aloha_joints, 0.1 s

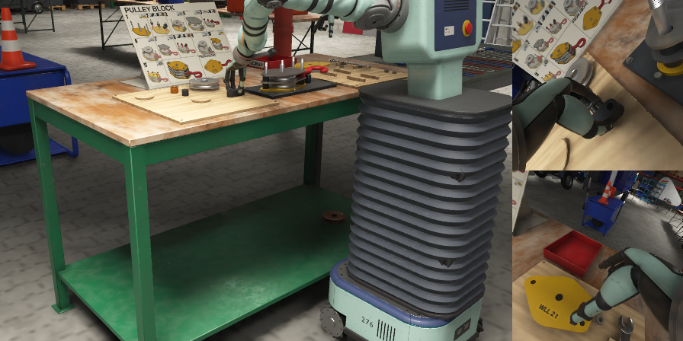R joints 58 52 -27 86 88 -79 63, 633 -212 993, 0 44 -90, 100 0 0, 57, tips 13 -8 104, 13 86 105, 5 37 62. L joints 57 100 -75 121 59 -40 73, 450 388 877, 0 0 -100, -100 3 0, 19, tips 13 -22 104, 18 -54 105, 3 -54 105. Torso joints 231. Base. Camera -866 1477 1248, 70 -62 -35, -66 -75 1
[0.995, 1.741, -1.311, 2.110, 1.023, -0.700, 1.272, 0.24, 0.013, -0.022, 0.104, 0.018, -0.054, 0.105, 0.003, -0.054, 0.105, 1.010, 0.900, -0.472, 1.509, 1.528, -1.378, 1.103, 0.70, 0.013, -0.008, 0.104, 0.013, 0.086, 0.105, 0.005, 0.037, 0.062, 0.231, 0.000, 0.000, 0.000]

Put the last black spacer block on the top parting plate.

[0.999, 1.743, -1.310, 2.111, 1.032, -0.703, 1.267, 0.06, 0.014, -0.037, 0.100, 0.017, -0.043, 0.102, 0.003, -0.048, 0.104, 1.010, 0.900, -0.472, 1.509, 1.528, -1.378, 1.102, 0.70, 0.013, -0.007, 0.104, 0.013, 0.086, 0.105, 0.005, 0.037, 0.062, 0.231, 0.000, 0.000, 0.000]
